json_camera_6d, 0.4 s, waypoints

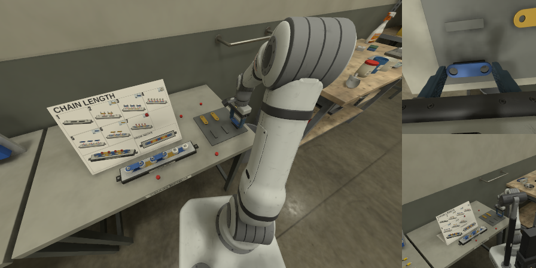R 190 -71 747, 1 64 76, -44 -69 58, 74. Base. Camera 1434, 0 -64 -77
{"arm": {"position": [0.190, -0.071, 0.747], "rotation": [-0.900, 0.337, -0.278, -0.437, -0.687, 0.581], "gripper": 0.074}, "base": [0.000, 0.000, 0.000]}

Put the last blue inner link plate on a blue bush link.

{"arm": {"position": [0.130, -0.067, 0.705], "rotation": [-0.988, 0.124, -0.096, -0.157, -0.755, 0.637], "gripper": 0.066}, "base": [0.001, 0.000, 0.000]}
